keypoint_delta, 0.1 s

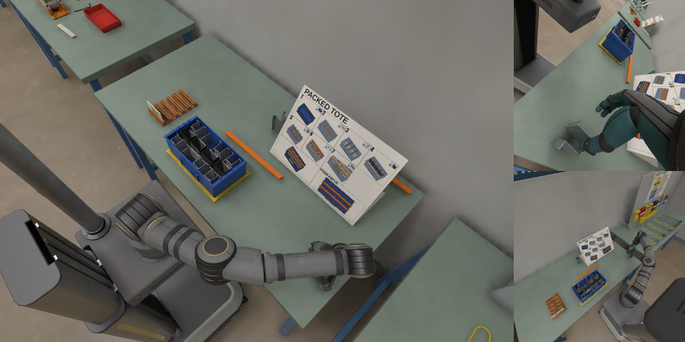R 187 899 245, 11 98 -19, -47 22 85, 52, tips 13 7 105, 18 72 106, 3 72 105. Base. Camera 1031, 0 85 52, 100 0 0

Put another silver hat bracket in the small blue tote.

R517507488501498492499502500t500500500i500500500m500500500 B500500500
